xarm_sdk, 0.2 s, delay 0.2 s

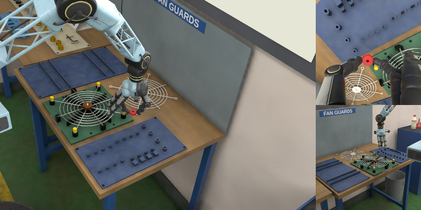R 691 -183 112, -1 0 -100, -77 63 1, 28, tips 0 -29 175, 30 107 171, 0 23 177, -30 106 171. Camera -142 -1101 1164, 57 53 -63, 74 -67 11
arm.set_servo_cartesian([690.8, -183.1, 111.9, 179.3, -0.4, -129.2])
arm.set_gripper_position(157)
arm.move_thumb(0.0, -28.8, 175.4)
arm.move_index(30.3, 106.8, 171.1)
arm.move_middle(0.0, 22.6, 177.5)
arm.move_ring(-30.3, 105.6, 171.2)

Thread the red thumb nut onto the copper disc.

arm.set_servo_cartesian([636.5, -63.2, 111.6, 178.7, -0.1, -92.0])
arm.set_gripper_position(73)
arm.move_thumb(0.0, -17.5, 172.4)
arm.move_index(30.3, 108.1, 170.9)
arm.move_middle(0.0, 6.6, 171.5)
arm.move_ring(-30.3, 100.6, 174.5)
